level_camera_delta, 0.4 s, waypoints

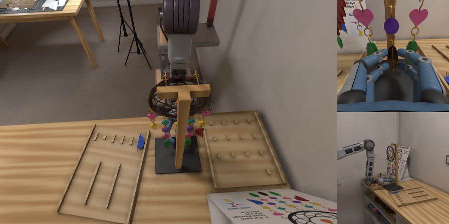R 22 659 291, -4 12 -99, -100 -2 4, 19, tips 19 -17 146, 18 17 146, -18 17 146, -18 -16 146. Base. Camera 1551, -2 83 56, 100 2 0

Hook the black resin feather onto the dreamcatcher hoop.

R500500501500500500502t500499500i500501500m500501500r500499500 B501500500
